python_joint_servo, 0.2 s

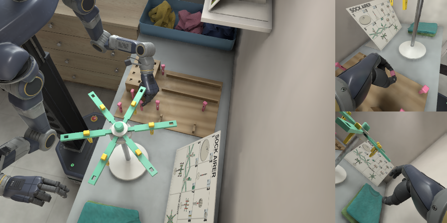R joints 105 18 -10 109 85 -108 -65, 254 -476 1052, 59 -2 -81, 79 21 57, 70, tips 15 4 125, 24 89 126, 6 89 125, -10 40 66, -21 39 60. L joints 67 14 -82 106 49 -78 -9, 372 29 896, -29 -36 -89, -78 63 0, 6, tips 15 -33 125, 15 -63 126, 6 -45 64, -10 -42 58, -21 -41 52. Torso joints 634. Base. Camera 623 -575 1893, -10 50 -86, 97 25 3
right.servo_j([1.839, 0.310, -0.176, 1.898, 1.481, -1.889, -1.141])
right.gripper.move(0.070)
right.move_thumb(0.015, 0.004, 0.125)
right.move_index(0.024, 0.089, 0.126)
right.move_middle(0.006, 0.089, 0.125)
right.move_ring(-0.010, 0.040, 0.066)
right.move_little(-0.021, 0.039, 0.060)
left.servo_j([1.168, 0.242, -1.427, 1.850, 0.853, -1.363, -0.156])
left.gripper.move(0.006)
left.move_thumb(0.015, -0.033, 0.125)
left.move_index(0.015, -0.063, 0.126)
left.move_middle(0.006, -0.045, 0.064)
left.move_ring(-0.010, -0.042, 0.058)
left.move_little(-0.021, -0.041, 0.052)
torso.move(0.634)
base.move(0.000, 0.000, 0.000)

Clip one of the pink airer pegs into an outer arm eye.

right.gripper.move(0.071)
right.move_ring(-0.010, 0.041, 0.066)
left.servo_j([1.163, 0.245, -1.424, 1.850, 0.856, -1.363, -0.152])
left.gripper.move(0.000)
left.move_thumb(0.016, -0.041, 0.122)
left.move_index(0.016, -0.054, 0.123)
left.move_little(-0.020, -0.040, 0.053)
